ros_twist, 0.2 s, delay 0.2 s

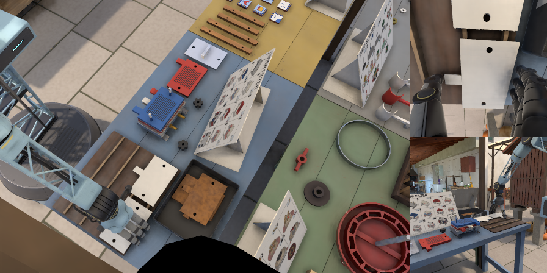R 778 -200 27, 2 0 -100, 100 -9 2, 152, tips 0 -91 176, 30 88 179, 0 88 178, -30 88 178. Base. Camera 1105 -264 1222, -16 38 -91, 89 45 3

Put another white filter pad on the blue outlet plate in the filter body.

twist: {linear: {x: 0.000, y: 0.000, z: 0.002}, angular: {x: 0.00, y: 0.00, z: 0.00}}
gripper: {position: 0.142}
thumb: {thumb_x: 0.000, thumb_y: -0.009, thumb_z: 0.007}
index: {index_x: 0.000, index_y: 0.025, index_z: 0.005}
middle: {middle_x: 0.000, middle_y: 0.025, middle_z: 0.005}
ring: {ring_x: 0.000, ring_y: 0.024, ring_z: 0.005}
cmd_vel: {linear: {x: 0.000, y: 0.000}, angular: {z: 0.00}}
